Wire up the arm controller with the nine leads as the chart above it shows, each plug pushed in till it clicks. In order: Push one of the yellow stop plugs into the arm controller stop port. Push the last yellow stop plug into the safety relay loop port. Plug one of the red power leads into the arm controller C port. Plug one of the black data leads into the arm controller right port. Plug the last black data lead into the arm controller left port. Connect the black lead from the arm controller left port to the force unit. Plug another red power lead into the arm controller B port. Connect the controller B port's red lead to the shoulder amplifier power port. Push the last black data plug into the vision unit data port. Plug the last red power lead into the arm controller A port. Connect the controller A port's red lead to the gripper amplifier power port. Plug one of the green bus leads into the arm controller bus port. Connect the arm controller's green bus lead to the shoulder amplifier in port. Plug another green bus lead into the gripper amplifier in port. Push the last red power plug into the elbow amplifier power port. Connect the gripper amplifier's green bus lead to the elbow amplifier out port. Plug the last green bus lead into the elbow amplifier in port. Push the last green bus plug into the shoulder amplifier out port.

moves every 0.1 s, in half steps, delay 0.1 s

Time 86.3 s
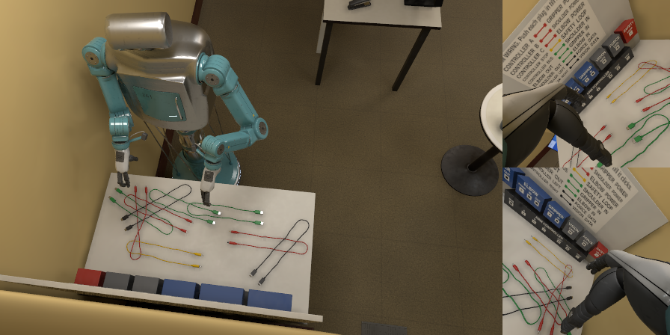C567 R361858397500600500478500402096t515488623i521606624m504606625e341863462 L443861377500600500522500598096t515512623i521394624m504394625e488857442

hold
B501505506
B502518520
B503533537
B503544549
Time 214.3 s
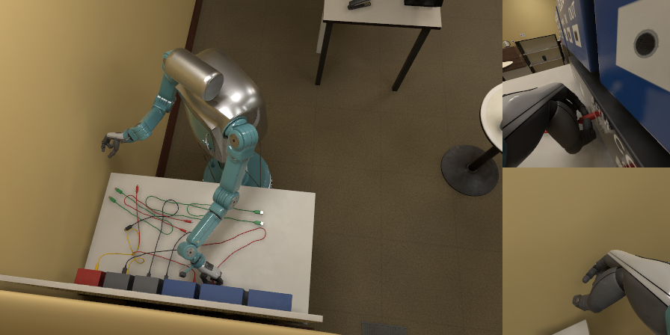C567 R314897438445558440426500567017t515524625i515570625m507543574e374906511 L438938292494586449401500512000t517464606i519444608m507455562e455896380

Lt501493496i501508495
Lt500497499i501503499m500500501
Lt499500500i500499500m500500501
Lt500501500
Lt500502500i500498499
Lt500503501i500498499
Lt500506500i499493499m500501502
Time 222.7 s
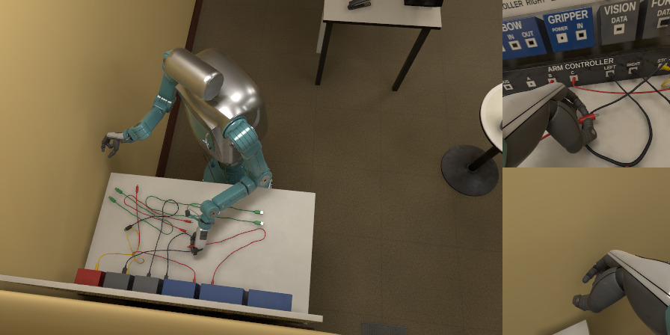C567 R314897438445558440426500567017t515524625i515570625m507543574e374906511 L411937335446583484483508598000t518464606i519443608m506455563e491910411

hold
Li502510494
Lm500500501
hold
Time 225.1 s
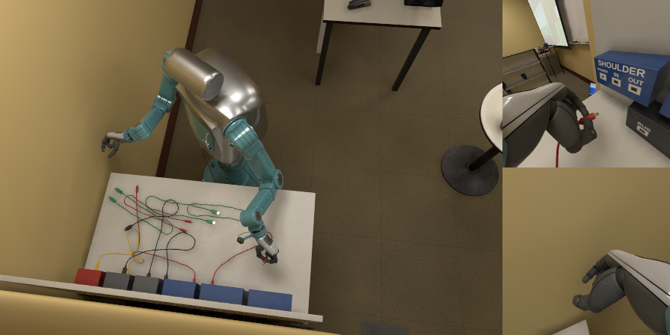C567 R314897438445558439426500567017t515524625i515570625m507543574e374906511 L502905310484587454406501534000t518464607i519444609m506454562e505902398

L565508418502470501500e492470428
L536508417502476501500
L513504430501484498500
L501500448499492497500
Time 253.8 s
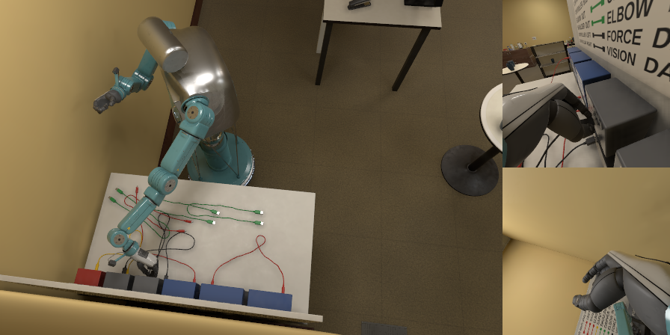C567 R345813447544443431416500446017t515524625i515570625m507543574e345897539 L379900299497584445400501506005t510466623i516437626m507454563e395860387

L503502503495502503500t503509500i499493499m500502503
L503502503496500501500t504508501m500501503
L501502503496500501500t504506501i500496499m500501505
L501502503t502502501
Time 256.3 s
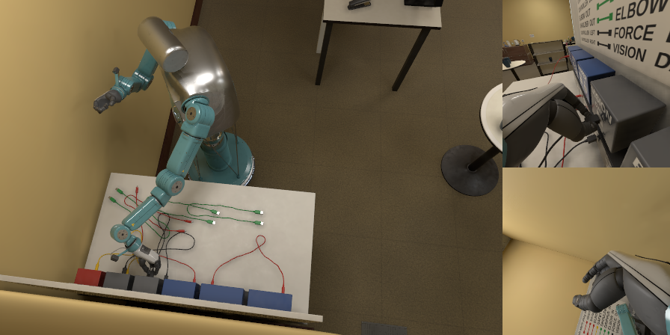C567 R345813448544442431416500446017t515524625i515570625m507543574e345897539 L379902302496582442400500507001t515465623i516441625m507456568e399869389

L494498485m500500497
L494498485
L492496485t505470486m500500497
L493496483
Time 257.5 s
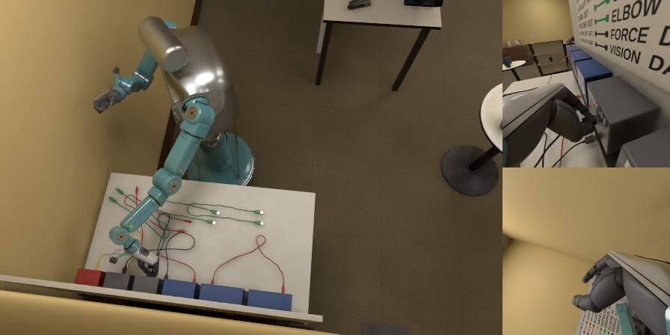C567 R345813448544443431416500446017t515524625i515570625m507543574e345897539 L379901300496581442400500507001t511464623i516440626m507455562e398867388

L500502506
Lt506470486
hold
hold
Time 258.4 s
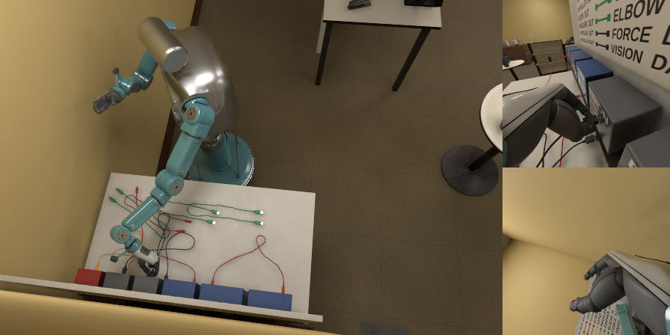C567 R345813447544443431416500446046t514506627i514590627m507543574e345897539 L379902301495581442400500508002t512464623i516440626m507455562e399869389

Ri501516496 Lt505469485
hold
hold
hold
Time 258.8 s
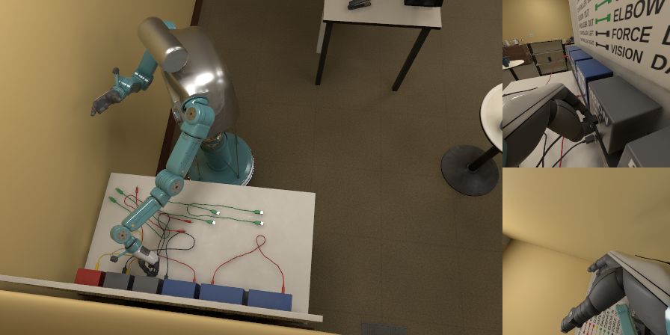C567 R345813447544443431416500446070t515488623i515602625m507543574e345897539 L379902301495581442400500508002t512464623i516440626m507455562e399869389

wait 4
Lt504470485
hold
hold
hold
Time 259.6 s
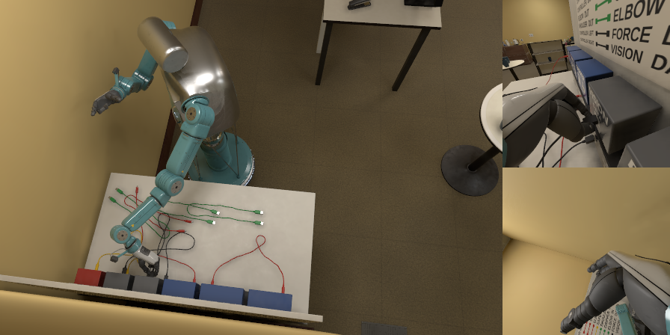C567 R345813447544443431416500446070t515488623i515602625m507543574e345897539 L379902300495581442400500508001t511464623i516440626m507455562e399868389

hold
hold
hold
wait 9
Re492496506
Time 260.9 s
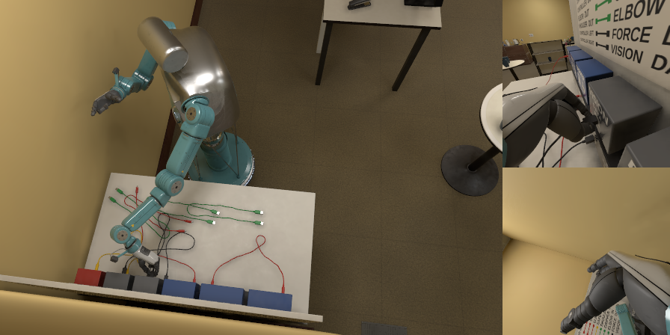C567 R345813447544443431416500446070t515488623i515602625m507543574e345897539 L379902300495581442400500507001t511464623i516440626m507455562e399868389

Re477486513
Re465480518
Re462476519
Re462474519 Lt503470485
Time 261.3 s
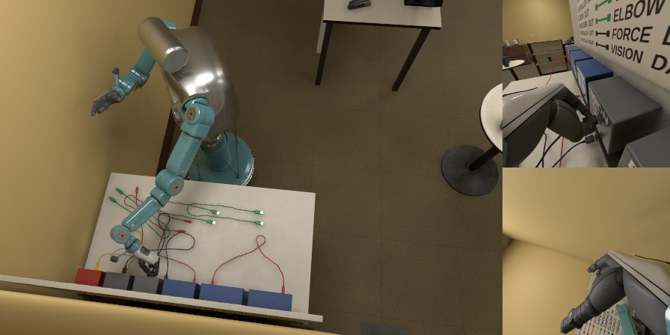C567 R345813447544443431416500446070t515488623i515602625m507543574e339893543 L379902300495581442400500507001t511464623i516440626m507455562e399869389

Re472476516
hold
hold
hold
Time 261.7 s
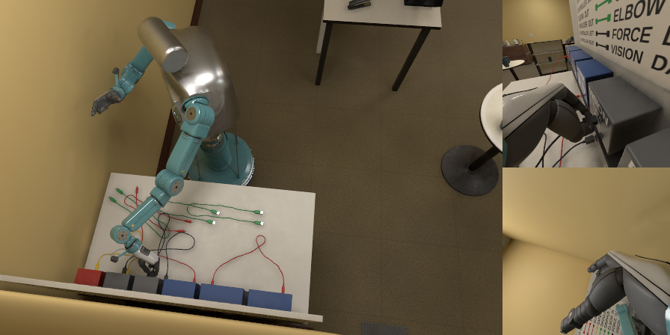C567 R345813447544443431416500446070t515488623i515602625m507543574e335890545 L379902300495581442400500507001t510464623i516440626m507455562e399868389

hold
hold
hold
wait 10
R501502503489498494500t500508501i500497500 L499502504t503478491i504526489
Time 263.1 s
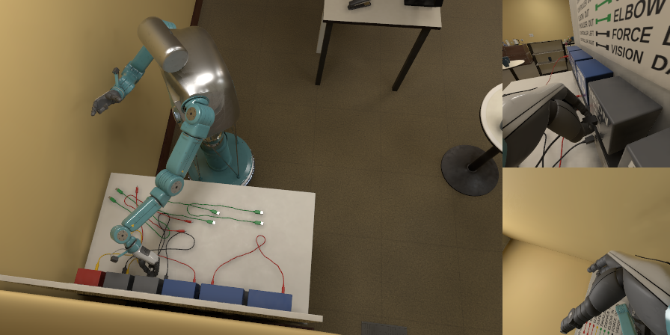C567 R345813447544443431416500446070t515488623i515602625m507543574e335890545 L379902300495581442400500507001t510464622i516440626m507455562e399868389

R501502503479496487500t500513501i500491500e569550470 L497502503t501493498i501508498
R504504501471490480500t500515500i500489500 L497500501t500501500i499500500
R504504501464486475500t500512495 L498500499t500502500i499499500
R506504502463482471500t500512488i500492491 L498502499t500502499i500499499
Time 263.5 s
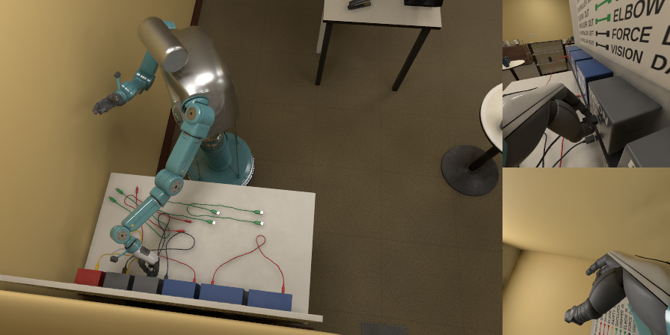C567 R346813448539425447420500441048t516504623i515590625m507543574e353901537 L379902300495581442400500507004t510466623i516438626m507455562e398868388

R507502504467476472500t500512484i500489483 L499500502t500502499i500498499
R506500508479472480500t501510486i501489483 L502492520t501506500i500495499m500500502
R503500509492470493500t501511492i501491489 L506484540498502499500t503508502i499492500m500501506
R503498509503478503500t501510497i502490497 L507480549491510501500i499494500
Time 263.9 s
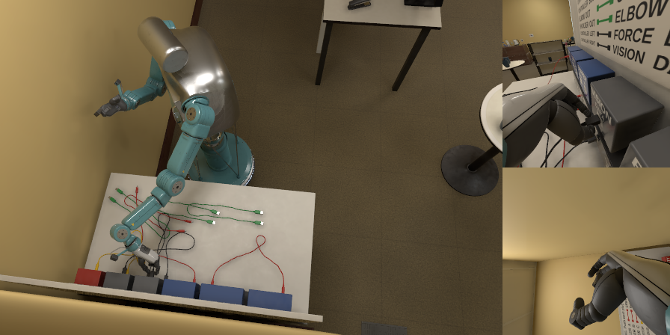C567 R347813451536412468433500426028t517517607i516577608m507543574e359903535 L379900304495581442400500508012t511471623i516433625m507455564e401873390

R500498506509488509500t500505499i501490499 L509482547484522503500t503505501i499497500m499500506
R501498504508494509500i501495500 L511484542480534504500t502502501m499500506
Ri500496500 L513484538480540504500i500501500m499501505
L512484534481544506500m500501504
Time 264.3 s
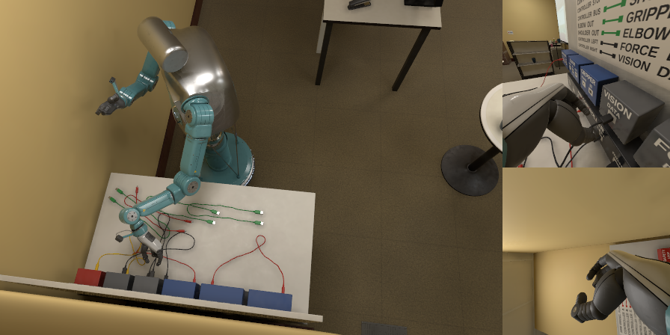C567 R347813452542416466437500422018t517523606i517568607m507543574e350900540 L380896314479572434405500530017t514475624i515430625m506456572e418889395

Rt500502500 L510486533485546508500t501500500e601534519
Rt501504500 L510486533487548506500
Rt500503500 L511486531489548507500
Rt500503499i500496499m500500499 L509488530491548508500
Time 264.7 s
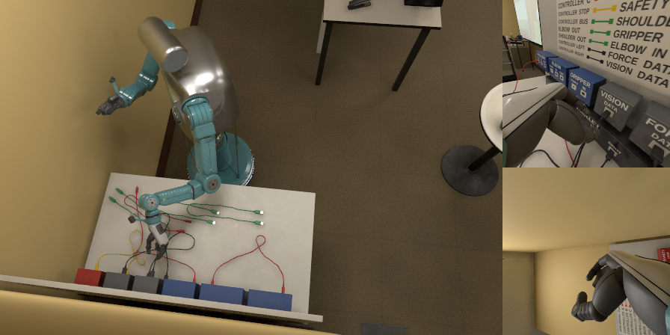C567 R347813452542416466437500422014t517526606i517567608m507543574e350900540 L382892321453564439421500561017t515475624i515431625m506457574e439895400

Rt500501500i500500501m500500501 L509490530493548508500
Rt500502499i500497499m499500500 L509490530496548507500e587494523
Rt501500500i500502500m500500501 L509490528496548505500
Rt500500501 L509490528497548503500
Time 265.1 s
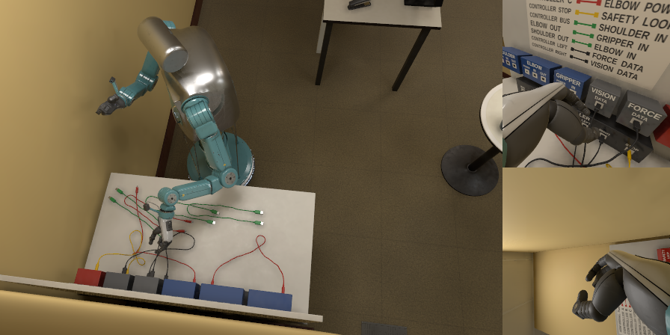C567 R347813452542416466437500422011t517528605i518565607m506543574e350900540 L382890328431559458448500585017t515475624i515431625m506457574e457894406

L509492530499550502500
L508490532500550500500
L508490532501548498500
L504492531502542494500e555450493
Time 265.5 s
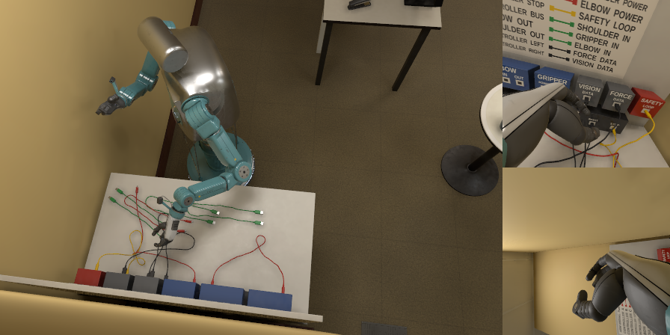C567 R347813452542416466437500422013t517527607i518567607m507543574e350900540 L384888336421559485482500598017t515475624i515431625m506457574e472888408

L504492527503536492500e544450487
L502494520501528492500e530460487
L501496515501518492500
L501498509501510496500
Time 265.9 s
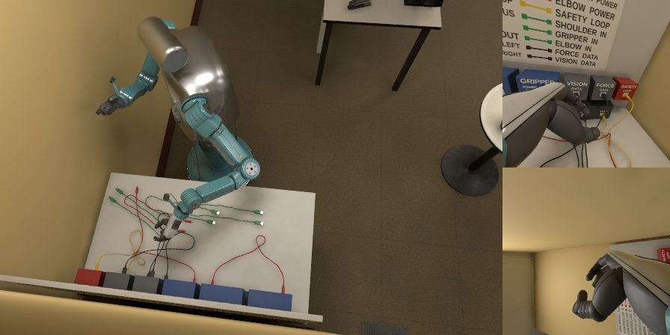C567 R347813452542416466437500422013t517527607i518567607m507543574e350901540 L384887341423564502502500600017t515475624i515431625m506457574e479879405

R500500500
L500500500
hold
B500501501
B498504509
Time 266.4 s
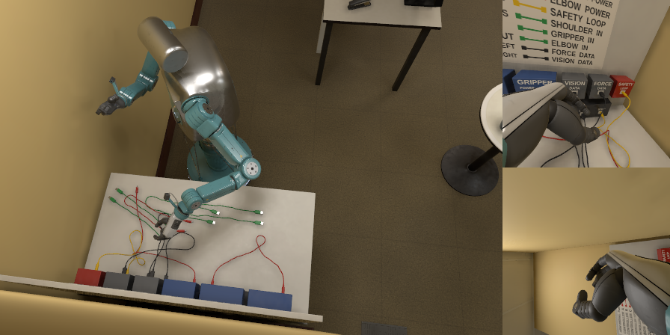C567 R347813451542416466437500422013t517527607i518567607m507543574e350901540 L384886342423564503504500600017t515475624i515431625m506457574e480879405

B493509523
B488516539
L505502497500500500500 B484521553
B481524562
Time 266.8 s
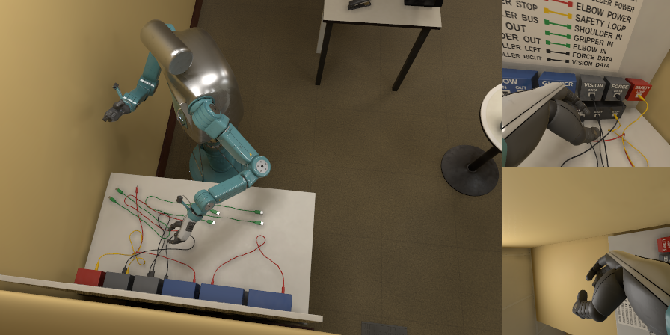C567 R361813440545416471446500416013t517527607i518567607m507543574e354901528 L410887335424564495493500600017t515475624i515431625m506457574e497879408

B480526566
B480526566
B481524561
B484520552
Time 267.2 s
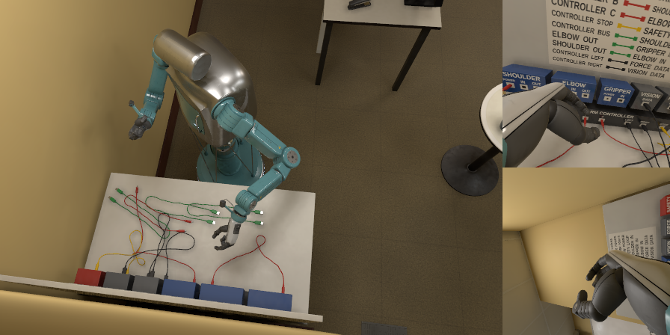C567 R389813422550416481464500407013t517527607i518567607m507543574e364901508 L458887329426564480473499596017t515475624i515431625m506457574e529879419

B488515539
B493509523
B498504510
B500505512
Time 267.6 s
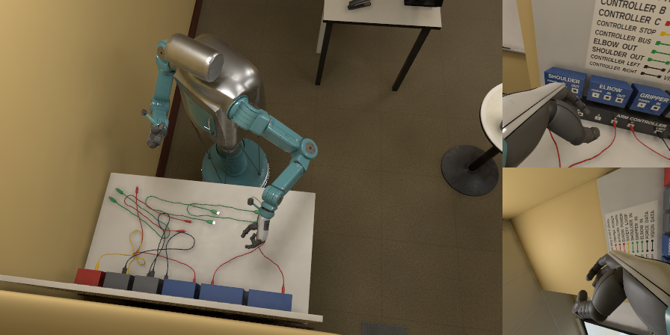C567 R401813417552416485472500404013t517527607i518567607m507543574e370901500 L478887330428564474465500594017t515475624i515431625m506457574e541879426

B498512525
B495520542
B493527555
L504500499 B492531563
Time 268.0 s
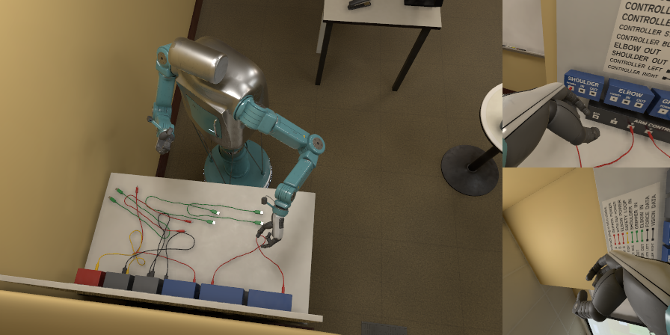C567 R418813408553416491484500401013t517527607i518567607m507543574e377901487 L504887331432564465454500589017t515475624i515431625m506457574e555879433

B491532566
B491531565
B492528560
B494524551
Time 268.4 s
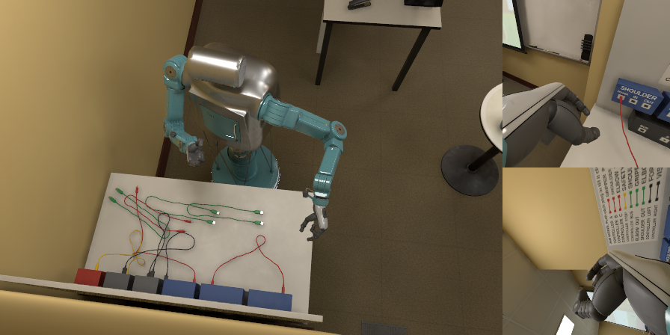C567 R449813398554416502503500400013t517527607i518567607m507543574e393901467 L549887339440564453438500578017t515475624i515431625m506457574e579878449

B496518537
B498510521
B499504510
B501505513
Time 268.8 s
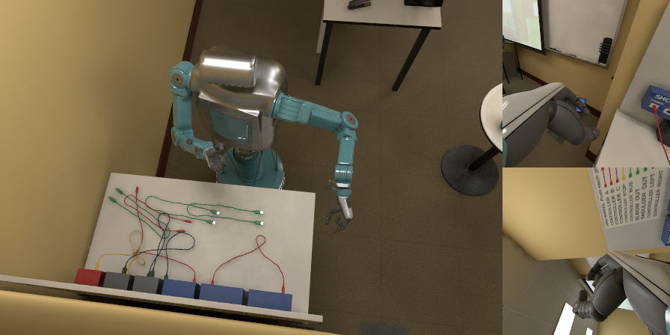C567 R462813396553416506511500401013t517527607i518567607m507543574e401901460 L566887345444564448432500573017t515475624i515431625m506457574e587878457

B503513527
B504522543
B504528556
B504532564
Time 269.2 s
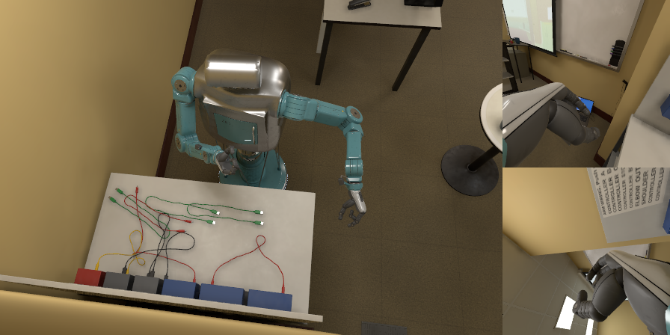C567 R476813391553416511521500402013t517527607i518567607m507543574e407901452 L585887351449564443425500566017t515475624i515431625m506457574e593878463

B504533567
B504532565
B503529559
B503524548
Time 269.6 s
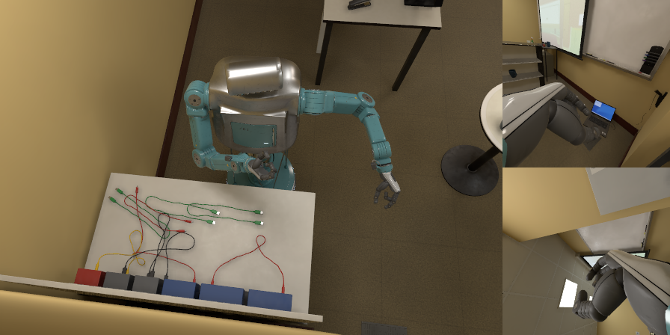C567 R512813387549416523542500409013t517527607i518567607m507543574e434901430 L627887372463564433412499548017t515475624i515431625m506457574e612878486

B503517534
B502509518
B501504509
B504506515
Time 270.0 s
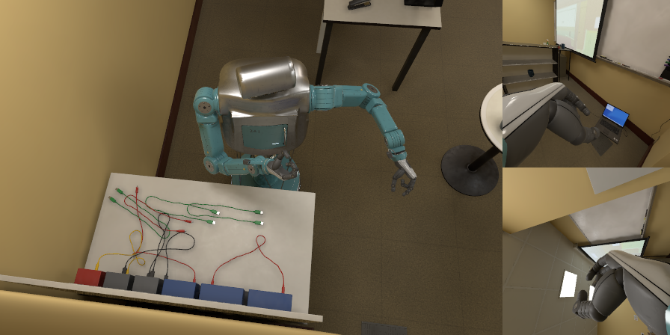C567 R524813388547416526548500413013t517527607i518567607m507543574e443901424 L639887381468564430409500541017t515475624i515431625m506457574e616878493

B508512531
B512519546
B515525557
B516528564
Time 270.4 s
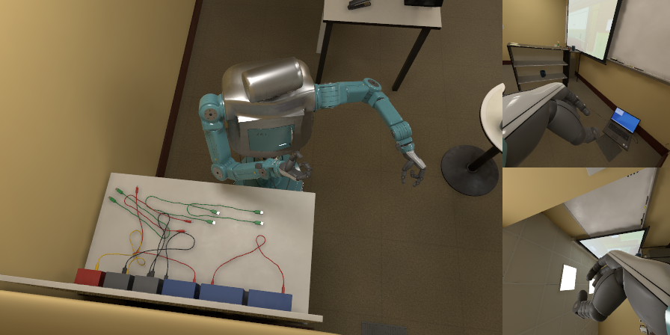C567 R542813387543416532559500420013t517527607i518567607m507543574e458901413 L658886395477564427404500529017t515475624i515431625m506457574e621878504

B516529567
B516528565
B514524558
B512519547
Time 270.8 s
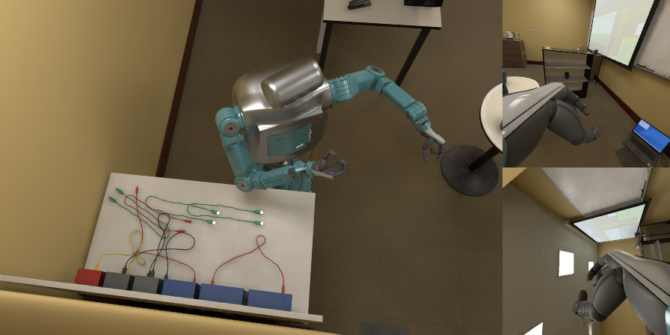C567 R572813392536416540574500433013t517527607i518567607m507543574e484901400 L684887422492564424400499510017t515475624i515431625m506457574e626878521

B508514533
B504507517
hold
hold
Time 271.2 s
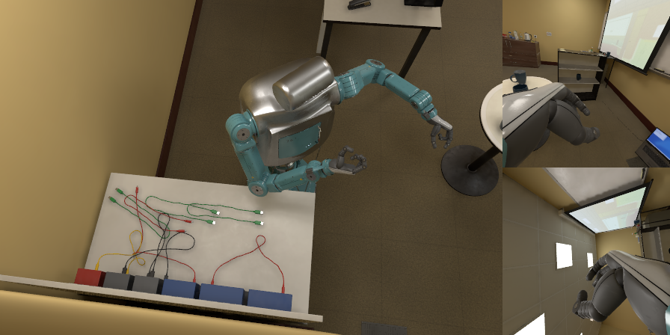C567 R582813394534416542578500438013t517527607i518567607m507543574e493901397 L691887432497564423400499503017t515475624i515431625m506457574e626878527

hold
hold
hold
hold
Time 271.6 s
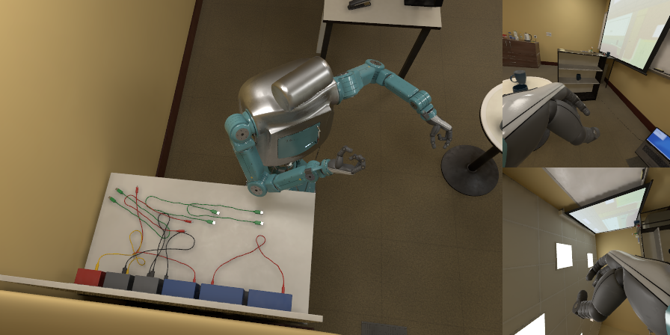C567 R581813394534416542578500438013t517527607i518567607m507543574e492901397 L690887432497564424400500504017t515475624i515431625m506457574e626878527

hold
hold
hold
hold
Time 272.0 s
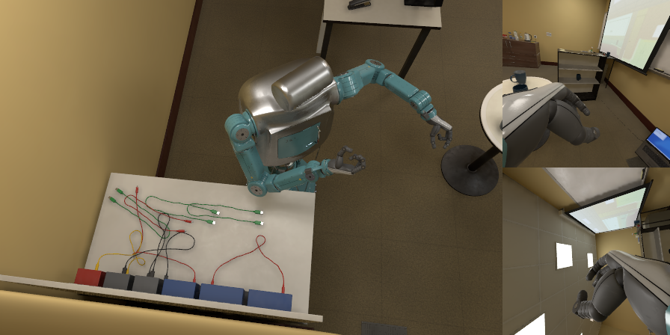C567 R581813394534416542578500438013t517527607i518567607m507543574e492901397 L690887432497564424400500504017t515475624i515431625m506457574e626878527

Re503504509
hold
hold
Re505504510
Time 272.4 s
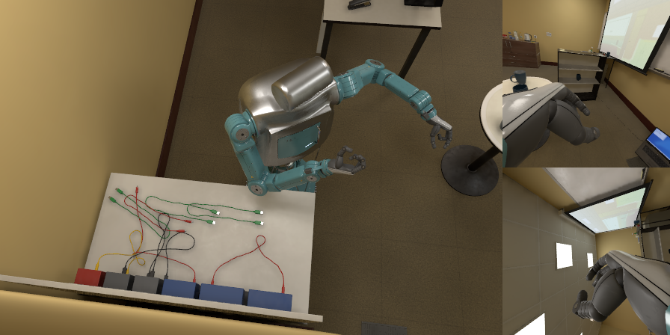C567 R581813394534416542578500438013t517527607i518567607m507543574e493901398 L690887432497564424400500504017t515475624i515431625m506457574e626878527

hold
Re506506513
R489496496495502503500
R466492489488504511500
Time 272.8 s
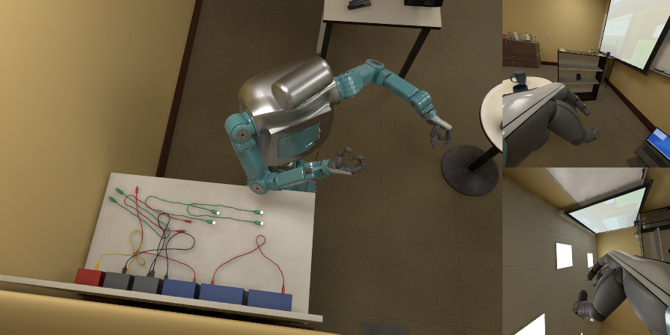C567 R580812394534416543578500437013t517527607i518567607m507543574e493902400 L690887432497564424400500503017t515475624i515431625m506457574e626879527

R443486481478508520500e446490459
R426480475470512526500e424476437
R419476471465512530500e404454415
R420476469463512534500e384428404
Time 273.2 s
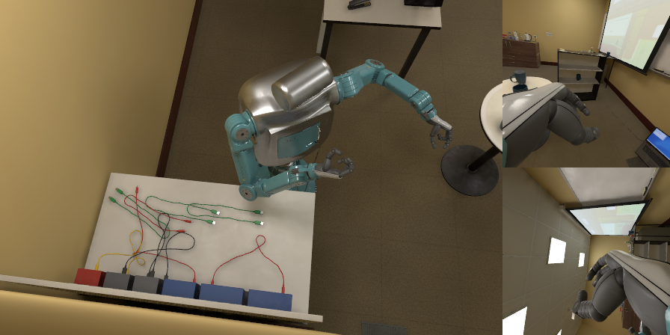C567 R566809389552434555573501432013t517527607i518567607m507543574e478897387 L690887432497564423400500504017t515475624i515431625m506457574e626878527

R420476469465514537500e366404409
R416476468465514537500e351384429
R409480470466514537500e338374462
R399488473468514538500e335378502
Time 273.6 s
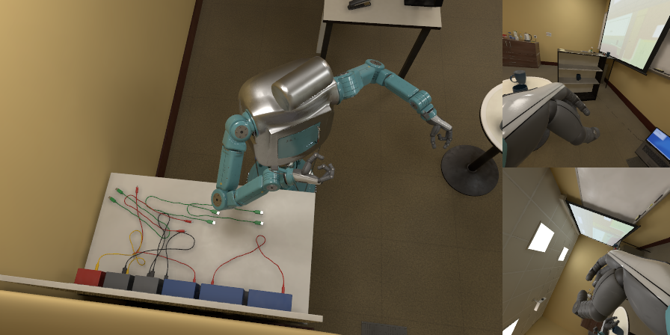C567 R549806383572467561565501424013t517527607i518567607m507543574e447873372 L690887432497564423400500504017t515475624i515431625m506457574e626878527

R392502476471514535500e346406543
R389518478475514532500e370444573
R396532482480510527500e403480583
R410542487485508520500e440520577
